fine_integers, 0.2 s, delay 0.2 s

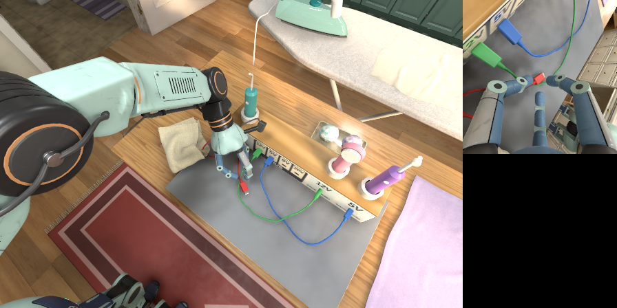R 577 -157 69, -27 -53 -81, -94 -5 35, 27, tips 0 -22 147, 18 11 147, -19 11 147. Base. Camera 364 -270 661, 37 25 -89, 51 -86 -3
57727,-15689,6900,19121,-16382,1923,2678,0,-2171,14677,1798,1064,14674,-1875,1065,14678,0,0,0

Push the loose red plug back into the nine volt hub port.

57020,-16519,6594,19007,-18428,45,2571,0,-2131,14676,1759,1019,14670,-1775,1065,14678,2,7,1
